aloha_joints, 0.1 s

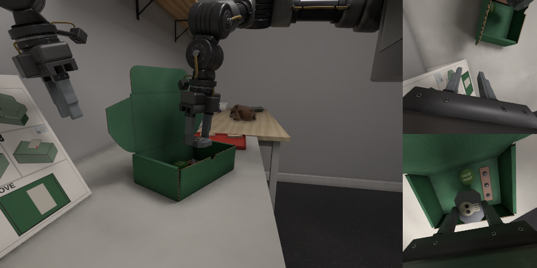R joints 96 -9 -111 81 -69 4 9, 510 46 911, 9 1 -100, -15 -99 -3, 55. L joints 104 20 -131 52 -62 48 -151, 663 285 996, -7 -26 -96, -99 16 3, 36. Torso joints 759. Base. Camera 226 539 1052, 47 -85 -22, -87 -49 1
[1.822, 0.348, -2.294, 0.901, -1.075, 0.834, -2.639, 0.33, 1.672, -0.148, -1.933, 1.422, -1.199, 0.068, 0.158, 0.50, 0.759, 0.000, 0.000, 0.000]

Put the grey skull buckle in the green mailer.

[1.823, 0.347, -2.294, 0.900, -1.075, 0.834, -2.638, 0.33, 1.662, -0.148, -1.939, 1.416, -1.193, 0.061, 0.153, 0.45, 0.759, 0.000, 0.000, 0.000]
